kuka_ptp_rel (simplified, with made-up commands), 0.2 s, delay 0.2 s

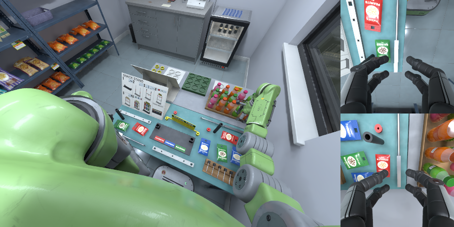R joints 7 35 19 47 135 126 129, 638 -262 210, 0 0 -100, 100 0 0, 35, tips 18 -26 146, 18 26 147, -18 26 147, -18 -26 147. L joints 67 -15 53 76 62 -150 -5, 230 549 208, 0 0 -100, -100 0 0, 35, tips 18 26 147, 18 -25 147, -18 -26 147, -18 25 147. Torso joints 809. Base. Camera 95 28 890, 47 21 -86, 40 -92 0

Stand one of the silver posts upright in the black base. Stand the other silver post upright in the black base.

R: PTP_REL {A1 0.01, A2 -0.08, A3 -0.20, A4 -0.46, A5 0.75, A6 -1.20, A7 0.73}
L: PTP_REL {A1 0.01, A2 0.48, A3 -1.36, A4 0.47, A5 -0.84, A6 1.01, A7 -0.85}
L: GRIP(35.6)
SET_torso({t1 -18.5})
